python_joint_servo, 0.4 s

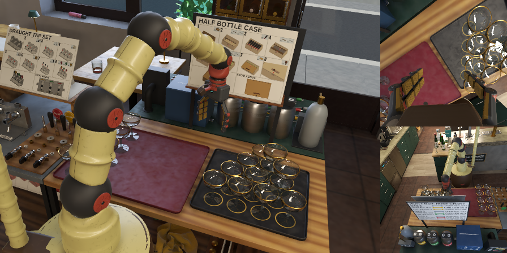R joints 24 17 23 79 0 61 12, 604 -253 244, -1 -1 -100, -58 -81 1, 110. Torso joints 259. Camera -522 -349 944, 83 14 -54, 21 -98 7
arm.servo_j([0.414, 0.294, 0.404, 1.380, -0.008, 1.062, 0.214])
arm.gripper.move(0.110)
torso.move(0.259)

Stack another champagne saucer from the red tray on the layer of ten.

arm.servo_j([0.252, 0.307, 0.426, 1.391, 0.002, 1.016, 0.455])
